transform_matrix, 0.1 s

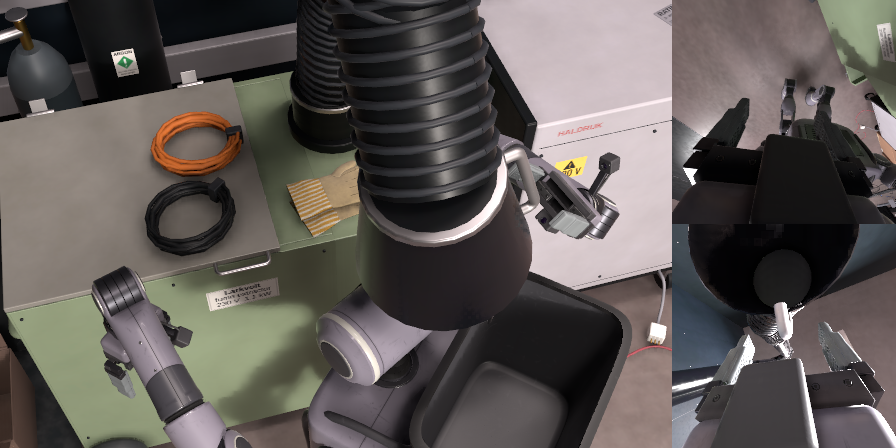R -93 -149 1463, 34 62 71, -85 52 -5, 94. L 376 252 1183, 0 0 -100, 0 -100 0, 94. Camera -262 692 2416, 33 -53 -78, -87 -50 -2
right matrix: 0.403 -0.850 0.339 -0.093 0.583 0.524 0.621 -0.149 -0.706 -0.052 0.706 1.463; gripper: 0.094
left matrix: 1.000 0.000 0.000 0.376 0.000 -1.000 -0.001 0.252 0.000 0.001 -1.000 1.183; gripper: 0.094

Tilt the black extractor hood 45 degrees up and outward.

right matrix: 0.402 -0.850 0.341 -0.097 0.582 0.525 0.621 -0.189 -0.707 -0.051 0.706 1.439
left matrix: 1.000 0.000 0.001 0.376 0.000 -1.000 0.000 0.251 0.001 0.000 -1.000 1.183
